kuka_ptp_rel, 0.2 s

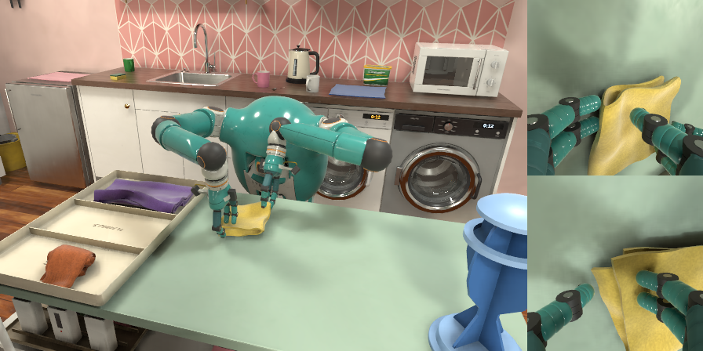R joints 132 36 -82 65 -67 96 57, 562 0 829, -21 5 -98, -98 -1 21, 40, tips 0 -29 145, 12 28 147, -12 29 147. L joints 121 59 -63 141 -104 100 107, 432 78 850, 49 -5 -87, 87 2 49, 27, tips 0 23 145, 12 -22 147, -12 -22 147. Torso joints 281. Base. Camera 1433 367 1408, -88 -26 -41, -29 96 1

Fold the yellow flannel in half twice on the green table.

R: PTP_REL {A1 0.80, A2 -0.33, A3 0.29, A4 -1.29, A5 0.33, A6 1.07, A7 -0.47}
R: GRIP(61.8)
R: SET_thumb({thumb_x 0.0, thumb_y -8.4, thumb_z 0.5})
R: SET_index({index_x 0.0, index_y 11.1, index_z 0.0})
R: SET_middle({middle_x 0.0, middle_y 9.3, middle_z 0.1})
L: PTP_REL {A1 1.34, A2 -0.12, A3 1.23, A4 0.12, A5 2.27, A6 0.81, A7 0.53}
L: GRIP(41.1)
L: SET_thumb({thumb_x 0.0, thumb_y 3.7, thumb_z -0.3})
L: SET_index({index_x 0.0, index_y -3.2, index_z -0.4})
L: SET_middle({middle_x 0.0, middle_y -3.4, middle_z -0.3})
